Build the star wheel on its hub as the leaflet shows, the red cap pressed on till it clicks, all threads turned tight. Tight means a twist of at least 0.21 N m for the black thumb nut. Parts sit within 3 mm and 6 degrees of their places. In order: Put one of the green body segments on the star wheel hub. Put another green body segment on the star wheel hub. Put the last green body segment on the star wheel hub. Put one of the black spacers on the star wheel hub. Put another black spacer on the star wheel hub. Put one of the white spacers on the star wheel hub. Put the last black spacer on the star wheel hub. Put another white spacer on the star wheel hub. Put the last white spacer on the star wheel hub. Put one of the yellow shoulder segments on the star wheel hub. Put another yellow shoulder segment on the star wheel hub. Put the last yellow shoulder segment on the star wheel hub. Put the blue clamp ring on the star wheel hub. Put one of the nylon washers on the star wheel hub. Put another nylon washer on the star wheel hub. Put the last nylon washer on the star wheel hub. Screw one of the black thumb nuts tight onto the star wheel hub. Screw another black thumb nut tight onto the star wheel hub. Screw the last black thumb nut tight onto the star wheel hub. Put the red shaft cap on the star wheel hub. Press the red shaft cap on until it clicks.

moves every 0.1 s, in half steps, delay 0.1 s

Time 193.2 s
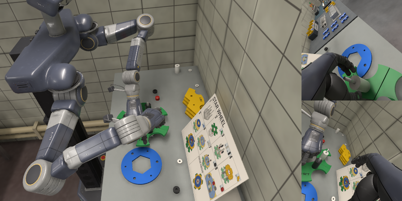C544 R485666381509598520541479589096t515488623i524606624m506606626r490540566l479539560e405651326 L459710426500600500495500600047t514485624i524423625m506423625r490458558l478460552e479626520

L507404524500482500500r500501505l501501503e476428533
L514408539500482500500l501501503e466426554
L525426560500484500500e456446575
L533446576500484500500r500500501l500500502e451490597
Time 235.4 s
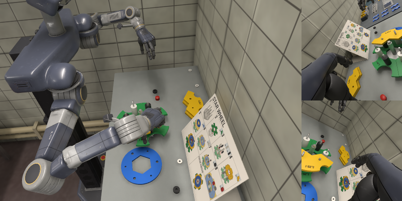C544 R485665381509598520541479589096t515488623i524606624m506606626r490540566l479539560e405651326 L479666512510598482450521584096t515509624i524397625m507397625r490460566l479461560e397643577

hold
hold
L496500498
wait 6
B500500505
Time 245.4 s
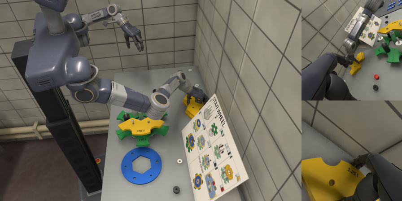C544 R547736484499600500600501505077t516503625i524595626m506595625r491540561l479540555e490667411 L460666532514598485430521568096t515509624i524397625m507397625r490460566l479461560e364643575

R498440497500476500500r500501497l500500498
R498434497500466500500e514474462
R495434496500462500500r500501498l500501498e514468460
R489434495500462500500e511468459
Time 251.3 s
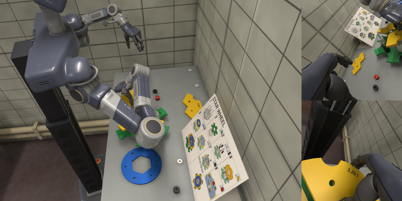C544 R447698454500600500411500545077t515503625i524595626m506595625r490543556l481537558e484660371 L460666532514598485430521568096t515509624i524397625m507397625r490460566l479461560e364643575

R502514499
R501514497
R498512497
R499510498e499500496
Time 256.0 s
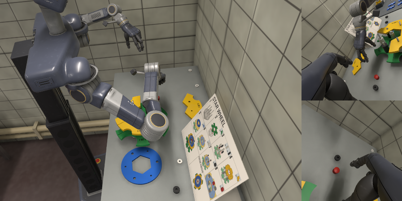C544 R490704483500600499521501598096t516490624i524598627m506604626r490540566l479539559e487662380 L460666532514598485430521568096t515509624i524397625m507397625r490460566l479461560e364643575

R554520510502536499500
R555520507500538500500
R554518503500538500500
R556518501501538497500
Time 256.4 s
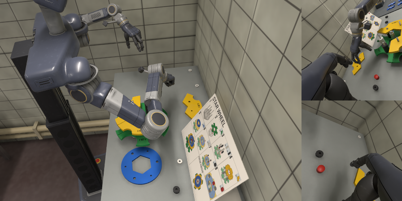C544 R502709486499600499548501588096t516490624i524598627m506604626r490540566l479539559e487665384 L460666532515598485430521568096t515509624i524397625m507397625r490460566l479461560e364643575

R555520500501536497500
R554518495500536500500e502508518
R555518493500538500500e503506519
R557518491501538497500e502508521
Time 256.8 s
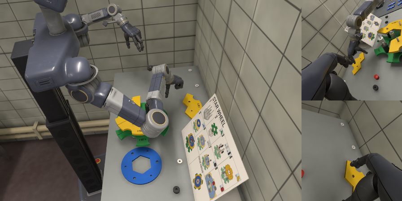C544 R515713486499600500571501571096t516490624i524598627m506604626r490540566l479539559e487668388 L460666532515598485430521568096t515509624i524397625m507397625r490460566l479461560e364643575

R554518491501536497500e500508522
R556516490500536500500e502506525
R556518490500538500500e504504528
R554518488499538498500e504502531
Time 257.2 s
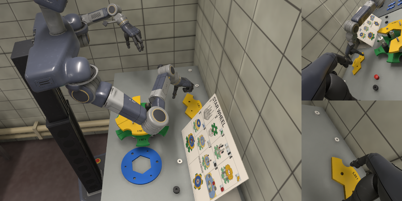C544 R527717484499600500588501548096t516490624i524598627m506604626r490540566l479539559e488670393 L460666532515598485430521568096t515509624i524397625m507397625r490460566l479461560e364643575

R556518490501538497500e504500531
R554520491502536499500
R551522490500536500500
R547528491499536498500
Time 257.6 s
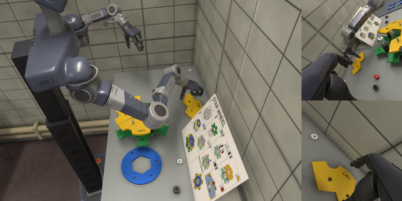C544 R540722482499600500598501522096t516490624i524598627m506604626r490540566l479539559e488670400 L460666532515598485430521568096t515509624i524397625m507397625r490460566l479461560e364643575

R531534492501526497500
R511536495502512499500
R502522496500504500500
hold
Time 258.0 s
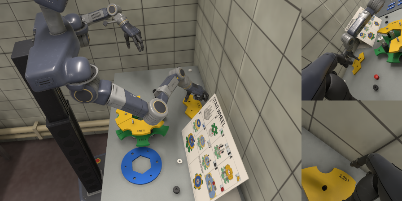C544 R545729482500600500600500506096t516490624i524598627m506604626r490540566l479539559e488671406 L460666532514598485430521568096t515509624i524397625m507397625r490460566l479461560e364643575

hold
hold
R496518498
R496538498502500499500
R496542498e494510506
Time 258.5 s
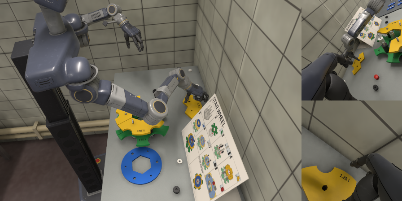C544 R545731481500600500600500505096t516490624i524598627m506604626r490540566l479539559e487672407 L460666532515598485430521568096t515509624i524397625m507397625r490460566l479461560e364643575

R498534497
R498526497
R498520497
R498510497
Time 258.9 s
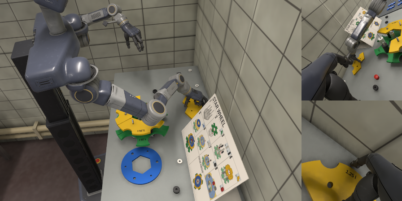C544 R545739481500600500600500505096t516490624i524598627m506604626r490540566l479539559e486674408 L460666532514598485430521568096t515509624i524397625m507397625r490460566l479461560e364643575

hold
hold
Rt499507501i500501499m500496500
Ri500501499
Ri500501499m500496500
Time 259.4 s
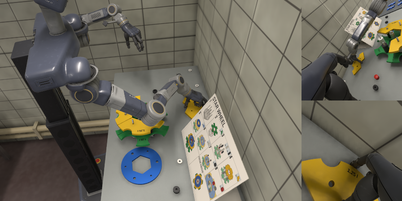C544 R545741481500600500600500505094t515492624i524598627m506603626r490540566l479539559e486675408 L460666532515598485430521568096t515509624i524397625m507397625r490460566l479461560e364643575

Rt500504500i500507498m500496500
Rt500498500m500496500
Rt500498500m500496500
Rm500495500
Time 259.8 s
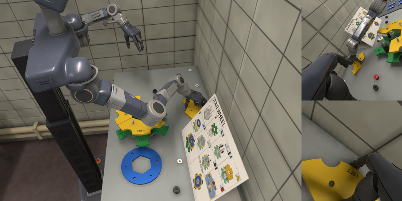C544 R545741481500600500600500505087t515497625i523600626m506597625r490540566l479539559e486675408 L460666532515598485430521568096t515509624i524397625m507397625r490460566l479461560e364643575

Rt500499500m500495500
Rt501500500m501500500
Rt501516502i500494502m500494500r500501498l500500499
Rt501534501i499485503m500486499r500500497l500500497
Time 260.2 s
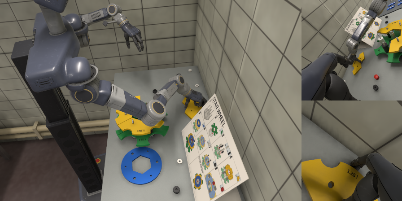C544 R545741481500600500600500505088t515495625i523602626m506594625r490540566l479539559e486675408 L460666532514598485430521568096t515509624i524397625m507397625r490460566l479461560e364643575

Rt502544497i499480503m500479497r500500497l501500497
R499496498m500478497r500500497
R499494498m500478497r500500497l501501498
R499486498t501541496r500500497l501500498
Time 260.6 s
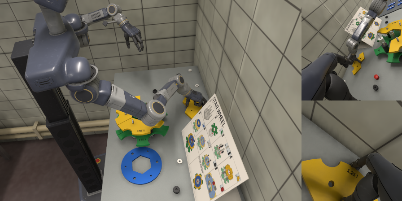C544 R545740481500600500600500505079t515500626i523595627m506593625r490540563l479539557e486675408 L460666532515598485430521568096t515509624i524397625m507397625r490460566l479461560e364643575

R499472498r500500497l500500498
R498454497500496500500r500501497l500500498
R494430494500490500500
R487412492500486500500t502542496i499487501r500501498l500501498e517472467
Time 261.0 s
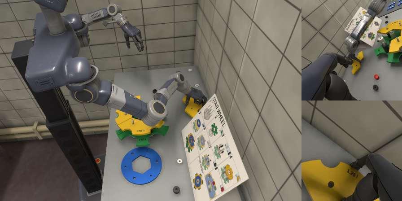C544 R545735481500600500600500507079t515500625i523594628m506592626r490540559l479540554e486674407 L460666532514598485430521568096t515509624i524397625m507397625r490460566l479461560e364643575

R475406488500484500500e516468463
R461408480500482500500e510476457
R447414475500482500500t503542496r500501499l500501499e504482455
R435426471498484501500e498488453
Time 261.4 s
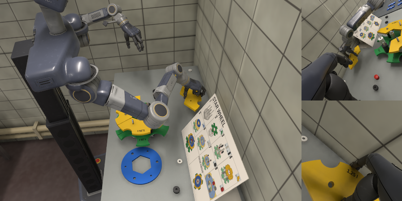C544 R540715479501600501598499518079t515500625i523594628m506592626r490541557l478541552e489668398 L460666532514598485430521568096t515509624i524397625m507397625r490460566l479461560e364643575

R425438466498484501500e494492451
R418450463499484503500r499501499e489500450
R413462462501484502500e483504452
R407470461501482502500e478506452
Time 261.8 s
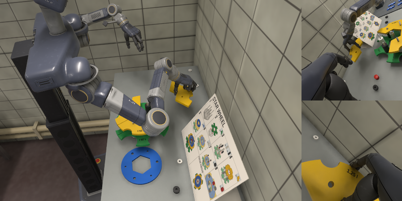C544 R525702472501600500595499530079t515500625i523594627m506592626r490542556l478541551e488667387 L460666532515598485430521568096t515509624i524397625m507397625r490460566l479461560e364643575

R406474459498482501500e478506452
R406476459498484501500e478506459
R406478459499484503500e476506460
R413482462499484503500e476508463
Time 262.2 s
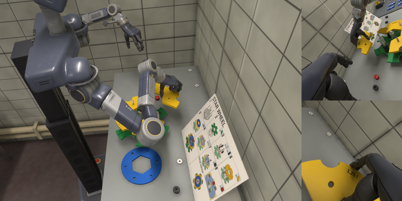C544 R505696464501600500591499542079t515500625i523594627m506592626r490542556l478541551e483668377 L460666532514598485430521568096t515509624i524397625m507397625r490460566l479461560e364643575

R422492465499484503500e474506464
R443506475499486503500e476506468
R471524488500490500500
R491526497
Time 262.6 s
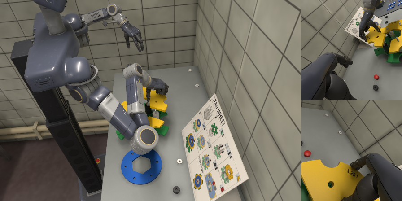C544 R488694456500600500585500553079t515500625i523594627m506592626r490542556l478541551e477670369 L460666532515598485430521568096t515509624i524397625m507397625r490460566l479461560e364643575

R497512499
R497502499499500503500
hold
hold
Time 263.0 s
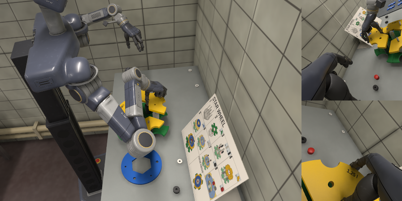C544 R487698456500600500584500554079t515500625i523594627m506592626r490542556l478541551e474671367 L460666532514598485430521568096t515509624i524397625m507397625r490460566l479461560e364643575

Rr500501500l502498504
hold
Rl502498504
Rl502498504
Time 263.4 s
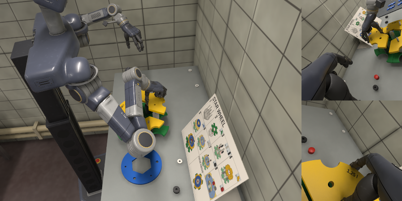C544 R487698456500600500584501554079t515500625i523594627m506592626r490543557l479540554e475671367 L460666532514598485430521568096t515509624i524397625m507397625r490460566l479461560e364643575

Rl502498503
Rl502498503
hold
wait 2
R499504496506500501500
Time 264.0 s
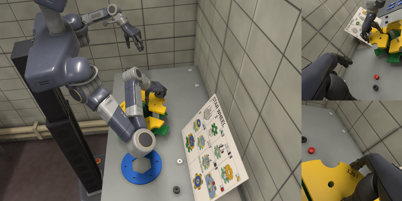C544 R487698456500600500584500554079t515500625i523594627m506592626r490543556l481536559e475671367 L460666532514598485430521568096t515509624i524397625m507397625r490460566l479461560e364643575

R499508496510500501500
R498510497507500500500
R498510497
R499512498
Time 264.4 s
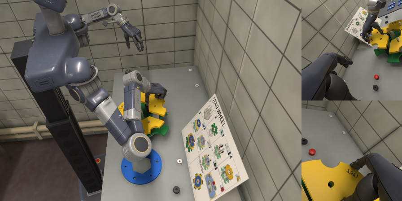C544 R487700456499600504584498554079t515500625i523594627m506592626r490543556l481536559e470673364 L460666532515598485430521568096t515509624i524397625m507397625r490460566l479461560e364643575

R498510501
R499506498
hold
hold
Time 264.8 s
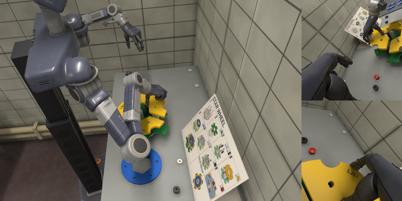C544 R488702456499600504584498554079t515500625i523594627m506592626r490543556l481536559e469674363 L460666532514598485430521568096t515509624i524397625m507397625r490460566l479461560e364643575

hold
R497504499
R497512499
R499516498
R502516499
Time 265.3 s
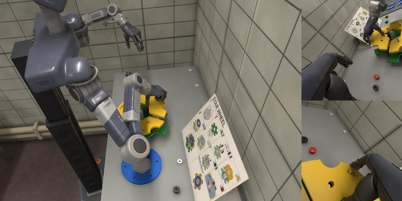C544 R487703456499600504584498554079t515500625i523594627m506592626r490543556l481536559e468674363 L460666532514598485430521568096t515509624i524397625m507397625r490460566l479461560e364643575

R500518500
R500520500
R502522499
R502518499
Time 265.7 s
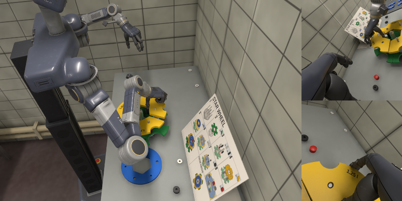C544 R488707456499600504584499555079t515499625i524594628m506592625r490543556l481536559e466675363 L460666532515598485430521568096t515509624i524397625m507397625r490460566l479461560e364643575

hold
hold
hold
Rt501522501i499492501m500490499l500499501
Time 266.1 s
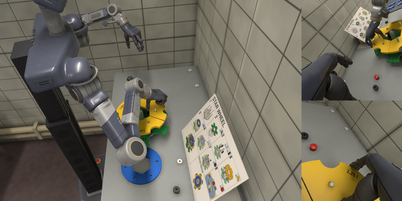C544 R488710456499600504584498554079t515499625i523593628m506592625r490543556l481536559e465676362 L460666532515598485430521568096t515509624i524397625m507397625r490460566l479461560e364643575

Rt500499500i500501500m500499500l500501500
Rt500499500i500502500m500501500l500501500
Rt500498500m500503500l501500500
R497496499t500498500m500504500
R497492499t500499500l501500500
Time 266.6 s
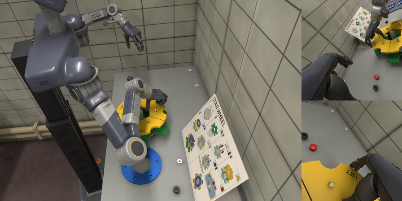C544 R488710456499600504584498554084t515495625i523594628m506594625r490543556l480536559e465676362 L460666532514598485430521568096t515509624i524397625m507397625r490460566l479461560e364643575

R499478498
R499460498t500499500i500504499m500507500r500499502l500501500e520486506
R497446499t500498500i500506499m500507500r500498506l499501500e530480509
R499440498t500497499i500507498r500499504e533480514
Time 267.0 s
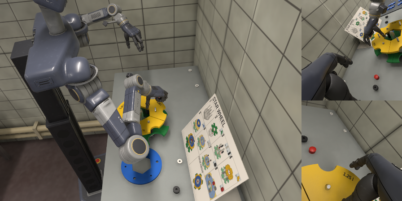C544 R488703456499600505584498554089t515493625i523595627m506600626r490543557l480537559e468675363 L460666532514598485430521568096t515509624i524397625m507397625r490460566l479461560e364643575

R499446498i500505499r500497504l500501500e530484516
R497460499i500504499r500498504l500501500e524486511
R496480498r500499505l500501500
Rt500499500
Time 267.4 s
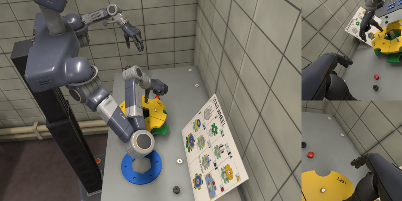C544 R488693456499600505584498554096t515491624i523602626m506603625r490540564l479538559e474671366 L460666532514598485430521568096t515509624i524397625m507397625r490460566l479461560e364643575

R499498498l500501501
hold
B499499499
B495495494
B486486485
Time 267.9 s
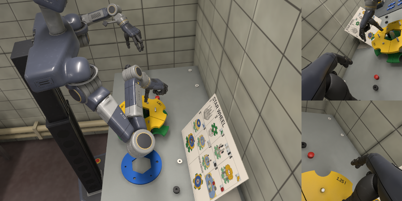C544 R488693456499600504584498554096t515490624i523603625m506603625r490540566l478539560e474670366 L460666532514598485430521568096t515509624i524397625m507397625r490460566l479461560e364643575

B476476475
B468467467
B462461461
B458458457
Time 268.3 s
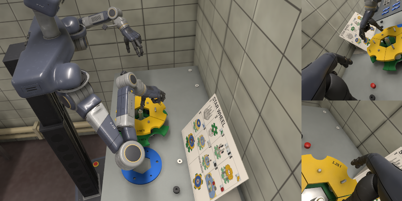C544 R482693438499600504587499548096t515491624i523603625m506603625r490540566l478539560e461670348 L460667516513598483435521573096t515509624i524397625m507397625r490460566l479461560e367643565

B457458457
B460461459
B465465463
B471472470
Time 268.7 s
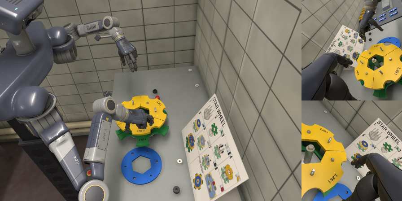C544 R467693402500600505593498537096t515490624i523603625m506603625r490540566l478539560e436671317 L455666482511598483445521581096t515509624i524397625m507397625r490460566l479461560e369643544

B480480479
B490490489
hold
hold
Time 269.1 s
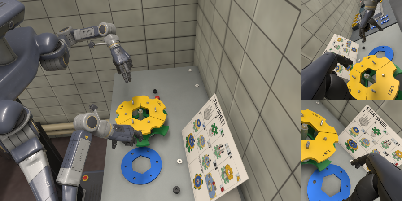C544 R457693385501600505595498530096t515490624i523603625m506603625r490540566l478539560e420671303 L450666465510598482451521585096t515509624i524397625m507397625r490460566l479461560e370643533

hold
hold
hold
hold
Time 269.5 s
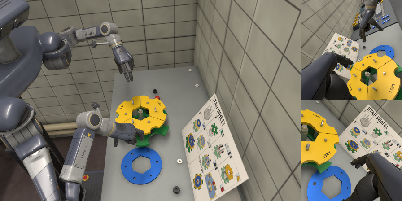C544 R458693387500600504595499530096t515490624i523603625m506603625r490540566l478539560e421670303 L452667468510598481450521584096t515509624i524397625m507397625r490460566l479461560e370643534

hold
hold
hold
hold
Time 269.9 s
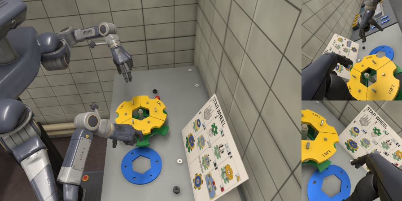C544 R457693386500600505595498530096t515490624i523603625m506603625r490540566l478539560e420670303 L451666467510598482451521584096t515509624i524397625m507397625r490460566l479461560e370643534

Lm500502500
Lt500501500i497499500m499517498
Lt500502500i494498499m498547482
Lt500503500i493498499m499552462
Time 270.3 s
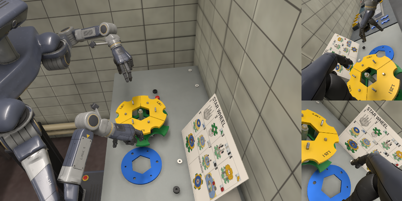C544 R458693386500600505595498530096t515490624i523603625m506603625r490540566l478539560e420670303 L451666467510598482451521584095t515509624i523397625m506402625r490460566l479461560e370643534

Li495497499m501537458
Lm501514472
hold
Lm500502493
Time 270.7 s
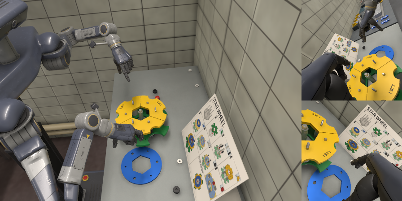C544 R458693386500600504595498530096t515490624i523603625m506603625r490540566l478539560e420670303 L451666467510598482450521584071t515512623i516396624m506455582r490460566l479461560e370643534

Lm500500495
hold
hold
hold
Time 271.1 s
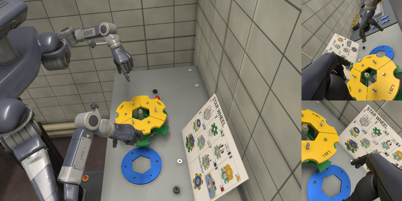C544 R458693386500600505595498530096t515490624i523603625m506603625r490540566l478539560e420670303 L451666467510598482450521584071t515512623i516396624m506456575r490460566l479461560e370643534

hold
Ri499501500m500492500
Rt500499499i496502499m498466492
Rt500498500i493502499m499447469
Rt500497499i493503498m500454453
Rm502477460
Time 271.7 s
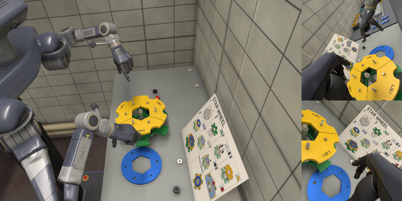C544 R458693386500600505595498530076t515490623i518603625m505556606r490540566l478539560e420670303 L451666467510598482450521584071t515512623i516396624m506456575r490460566l479461560e370643534

hold
hold
Rm500499498
hold
Rm500500499
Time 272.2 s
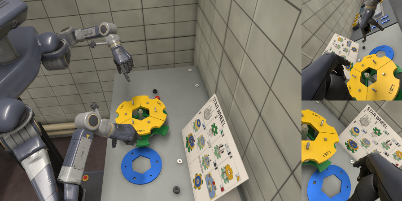C544 R458693386500600505595498530070t515487623i515601625m506543575r490540566l478539560e420670303 L451666467510598482450521584071t515512623i516396624m506456575r490460566l479461560e370643534

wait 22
R499474498499484498500t500513501i500493500 L497510478503490501500t500486502i499507501
R499448498499468498500t500517500i500489500 L496522457506478501500t500483500i499512501
R502428496497464499500t500515497i500489499 L496532436507474500500t500484496i499512500
R507418496497464499500t500511492i500489490 L494538422506476498500t500488489i500507498e538452506
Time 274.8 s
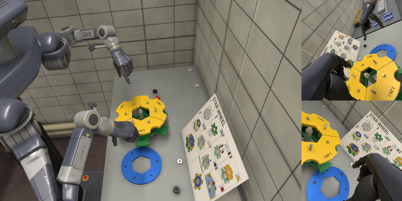C544 R458687386501600504591498541056t515499624i515594626m506544574r490540566l478539560e421667301 L451669463511598485444519581056t515501624i515404626m506456575r490460566l479461560e370641534

R509420496499468498500t500511487i500489486 L494538422504478499500t500491486i500508489e559446506
R512430497500472500500t501513497i501491499m500500499r500500499l500500499e521456491 L496534428503480501500t501493493i501510490e577458500
R514434496500472500500t500500499i500500497m500500501r501500500l501500500 L494534430503482501500t501490501i502516493m500500498r500500498l500500498e597484494
R519430492499472498500t500501495i500498494m500500501r501500500 L495536427503482501500t500499498i500502493m501500500r499500500l499500500
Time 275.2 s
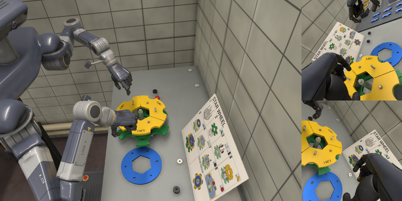C544 R460671385501600502578498562033t515515614i515580616m506544574r490540566l478539560e427656299 L450677447512599491431515571035t515487611i515418617m506456575r490460566l479461560e382631535

R525430491499470498500t501511490i502487488m500500498r500500498l500500499 L495538424503480501500t500494495i500501504m500500499r500500499l500500499
R531428489499468498500t500501498i500500499m500500499r499500500l500501500 L498538420504476499500t501488492i501507504m500500497r500500498l500499498
R540428488499466498500t500507499i501493498m500500498r499500498l500501498 L499542415504474499500t500504499i500498496m500500501r500500501l501500501
R547434484499464498500t500493500i499508501m500500501r500500501l500500501 L498546413506474501500t500501500i500502493m500501500r500500501l501500500
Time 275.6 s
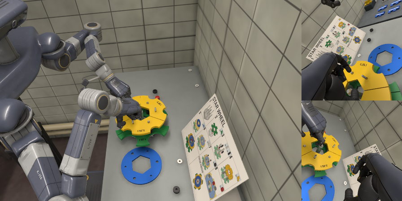C544 R466655384501600501562498578022t516521609i516572609m506544573r490540565l479539559e432648300 L450686431512599495421512560023t516478608i516424618m506456573r490460564l479461558e411639527

R553454482499464498500t500494498 L496550414506476501500t499510502i499493493m500500502r500500502l500500501e622558372
R553478482499464498500i499507500 L494552415506476501500l500500501e597552367
R545518485499464498500 L495558420504476502500m500500501l500500501e567552372
R536554489499466496500 L495566427504476502500e541554384
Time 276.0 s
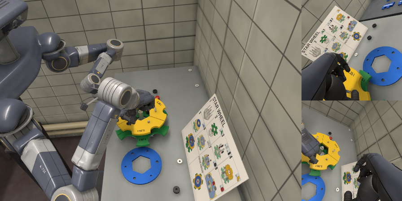C544 R478645380502600501538498592032t516515609i515579610m506544574r490540566l478539560e437643304 L450697412511599501411509545031t515484609i516422610m506456574r490460566l479461559e438653500

R520578494499466496500 L496572436504476502500e521552398
R508586497498464497500 L495578446504478502500e507550412
R500588500499464496500 L496582457504478502500e496546428
R499588503501464497500 L498582468503478505500e487544444
